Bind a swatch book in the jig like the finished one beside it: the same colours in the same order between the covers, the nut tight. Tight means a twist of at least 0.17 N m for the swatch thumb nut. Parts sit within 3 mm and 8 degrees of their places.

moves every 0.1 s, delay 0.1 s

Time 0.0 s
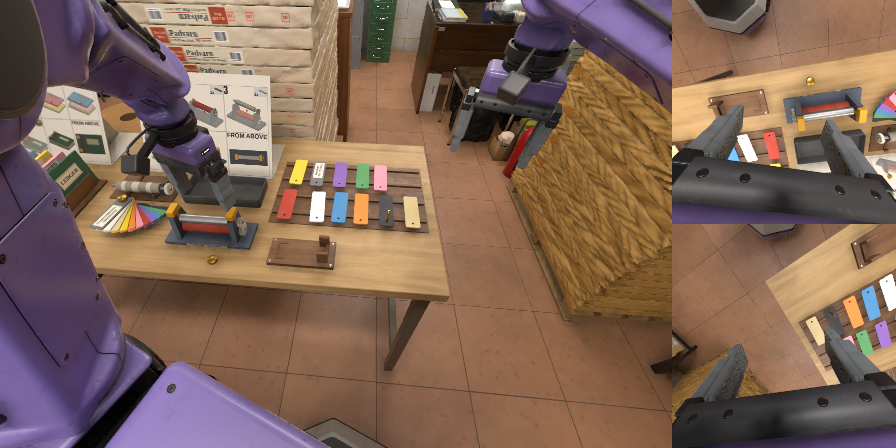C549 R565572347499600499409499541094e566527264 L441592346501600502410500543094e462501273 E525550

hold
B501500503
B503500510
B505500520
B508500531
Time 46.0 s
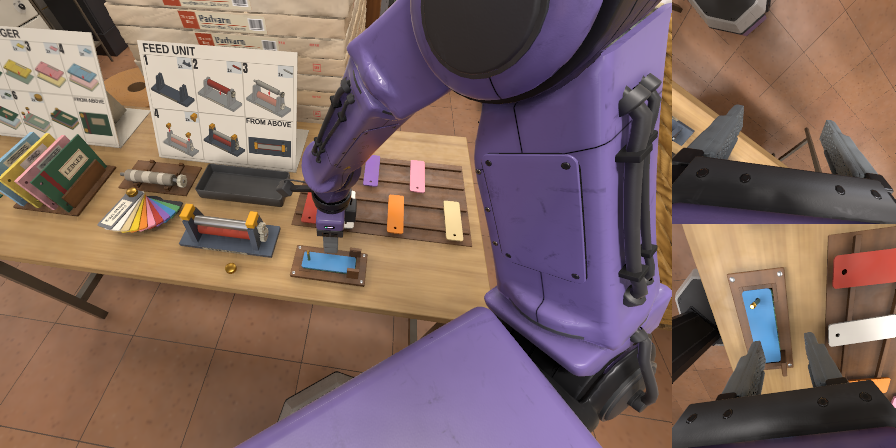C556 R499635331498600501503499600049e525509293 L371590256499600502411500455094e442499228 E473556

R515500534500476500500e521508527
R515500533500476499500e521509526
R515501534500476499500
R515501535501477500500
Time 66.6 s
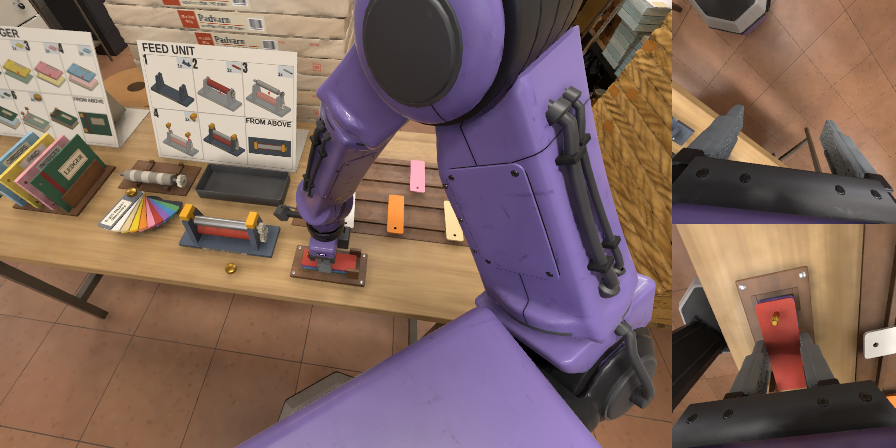C556 R496647321498600501514499599039e517514294 L371590256499600502411500455094e442499228 E473556

hold
hold
R500500500500500500514
R500500500500500500510
hold
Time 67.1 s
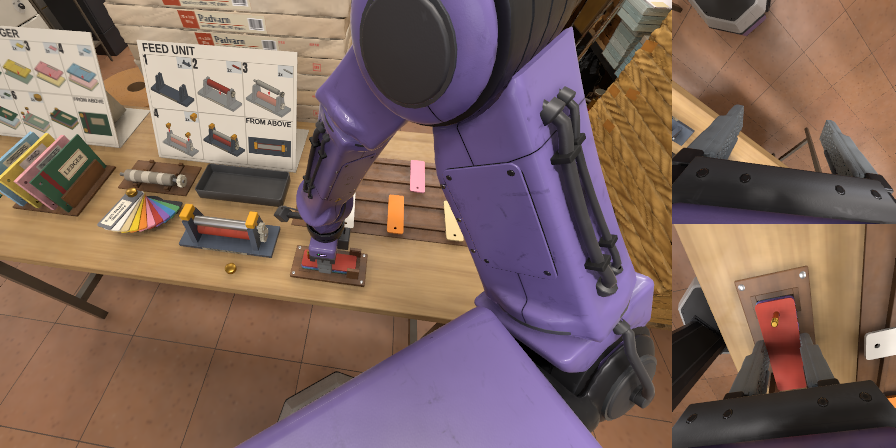C556 R496647321498600501514499599041e517514294 L371590256499600502411500455094e442499228 E473556

hold
hold
hold
R500490500
R501480501
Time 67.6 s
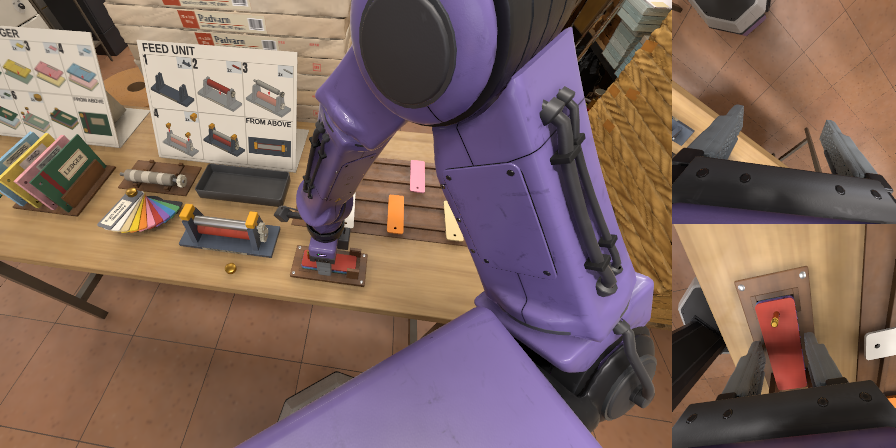C556 R496647321498600501514499599049e517514294 L371590256499600502411500455094e442499228 E473556

R506470506
R513468513499499500500
R524476525499495500500
R531486534499489500500
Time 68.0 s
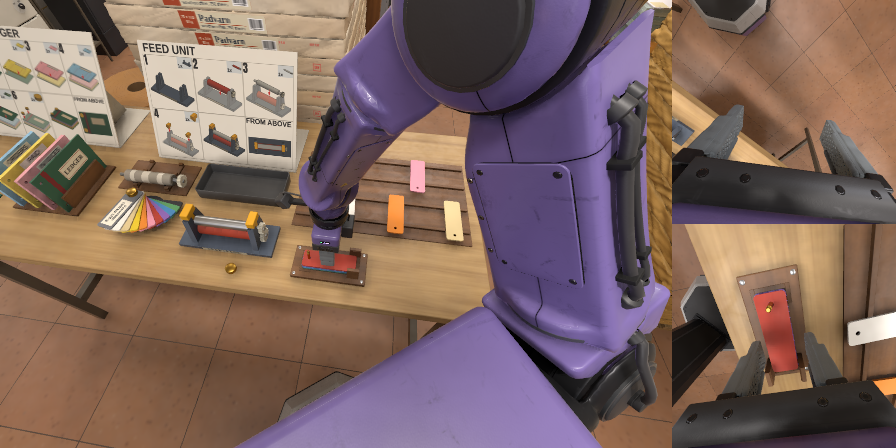C556 R498638324498600501513499599049e522509290 L372590256499600502411500455094e442499228 E473556

R534496536500483499500
R532500534500479499500e528503525
R530501532501477499500
R529500530501477500500
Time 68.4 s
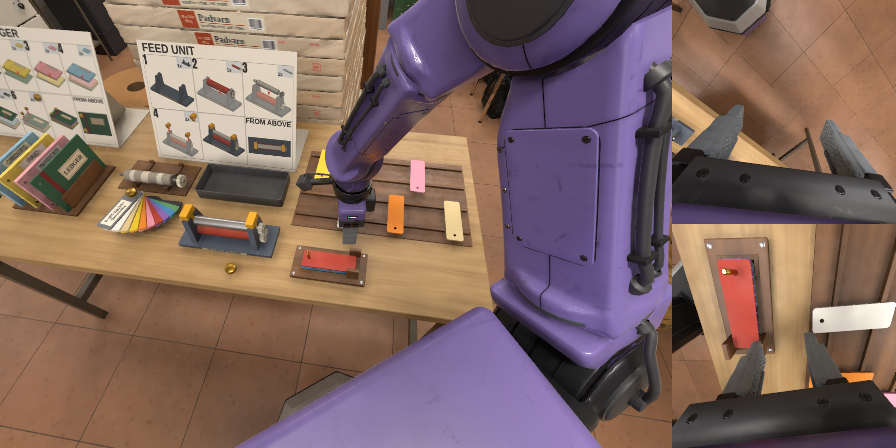C556 R509636335498600500493500600049e531508296 L371590256499600502411500455094e442499227 E473556

R529500530501476500500
R529501530500476500500
R529502531500476499500
R528501531500476499500
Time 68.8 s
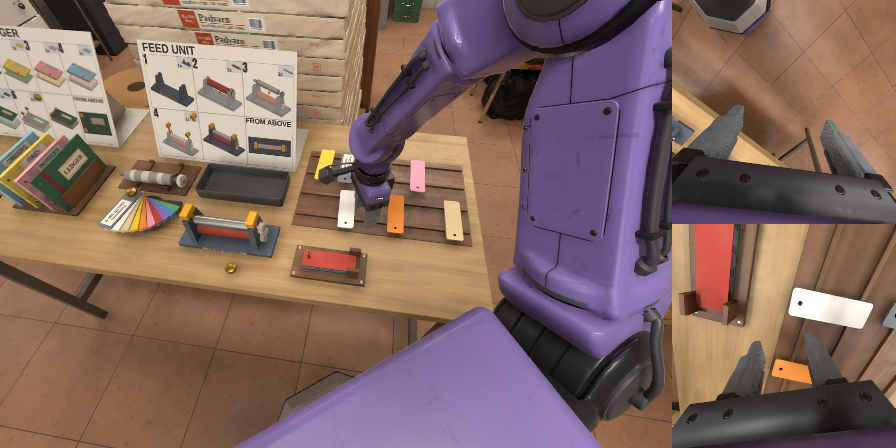C556 R520636347498600500463499593049e543511305 L371590256499600502411500455094e442499228 E473556

R529501531500476499500
R529500531500476500500
R529500531501476500500
R529501531501476500500e533514515
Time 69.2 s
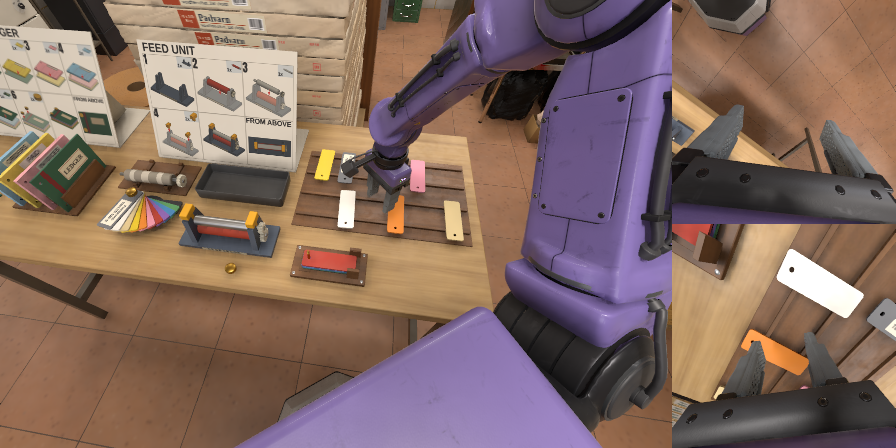C556 R529636357498600499441499581049e551514310 L371590256499600502411500455094e442499228 E473556

R529501531500476500500
R529501531500477500500
R529501530500477500500
R529501530501476499500
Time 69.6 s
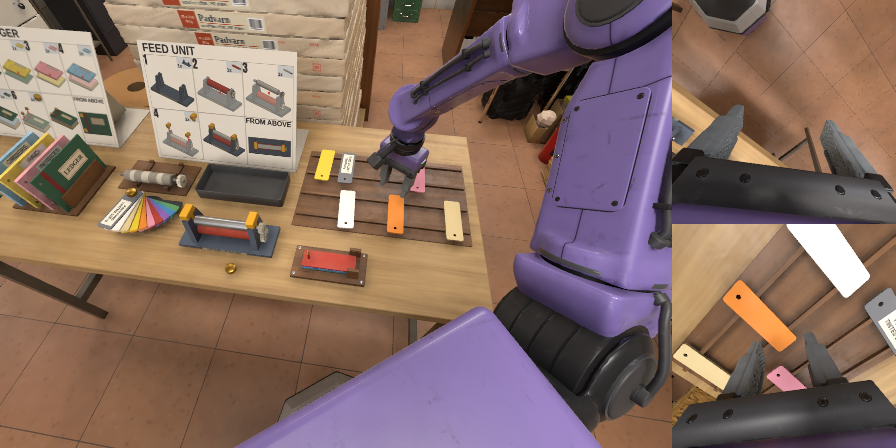C556 R541636369498600499419499558049e564520316 L371590256499600502411500455094e442499228 E473556

R528500530501476499500
R528500530501476500500
R529502530500476500500
R529505530500477500500e523526510
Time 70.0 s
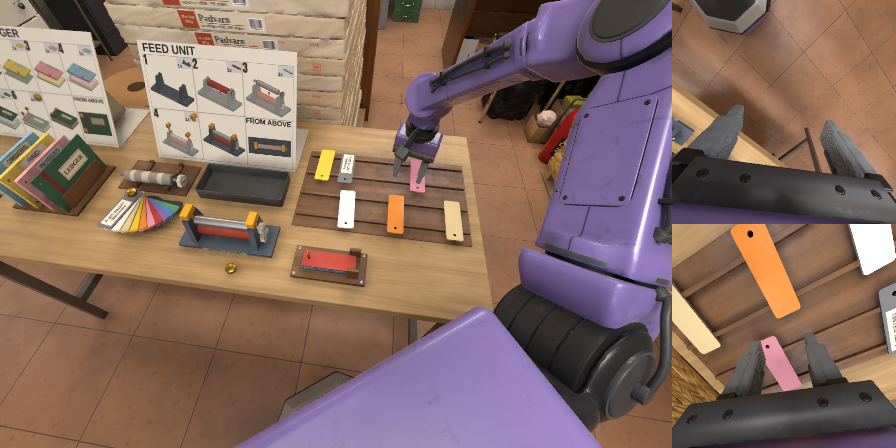C556 R549636378498600499407499536049e571525318 L371590256499600502411500455094e442499228 E473556

R527511529500482500500e518528512
R524517525501487500500
R517523517
R509527510
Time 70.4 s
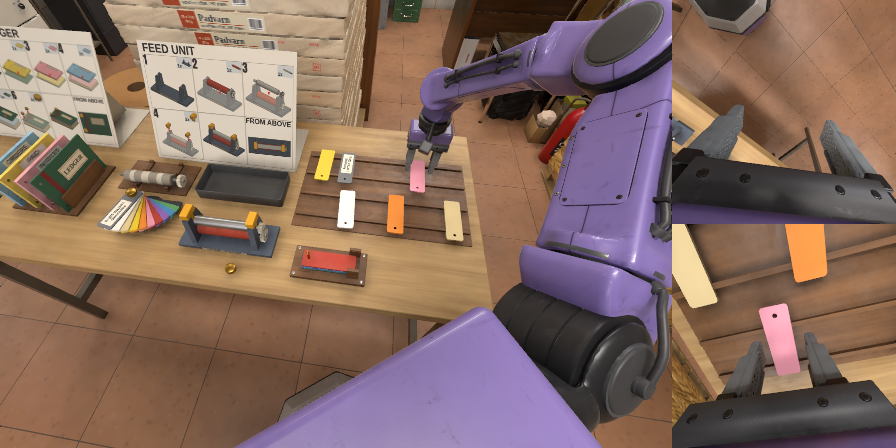C556 R558640387499600498401499516049e577534322 L371590256499600502411500455094e442499228 E473556

R503526504
R501522501
R500516500
R500511500
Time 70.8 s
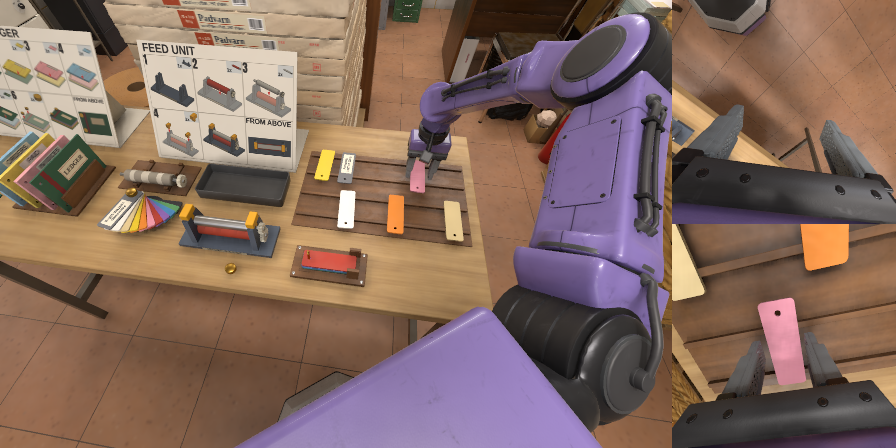C556 R560649389499600498401499515049e577540325 L371590256499600502411500455094e442499228 E473556

R500506500500500500500
hold
hold
hold
R500500500500500500495
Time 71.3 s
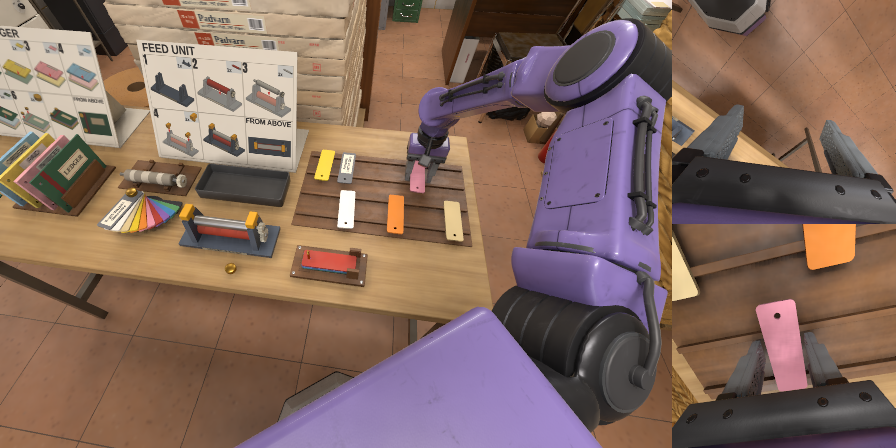C556 R560651389499600499401499515049e576542326 L371590256499600502411500455094e442499228 E473556

hold
R500500500500500500495
hold
R500500499500500500495
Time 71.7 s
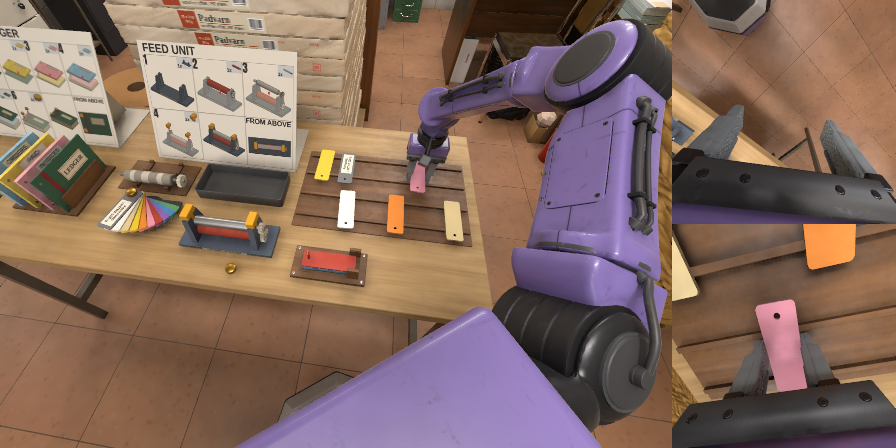C556 R560651389499600499401499515040e576542326 L371590256499600502411500455094e442499228 E473556

hold
R500499500500500500495
hold
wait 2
R500494500
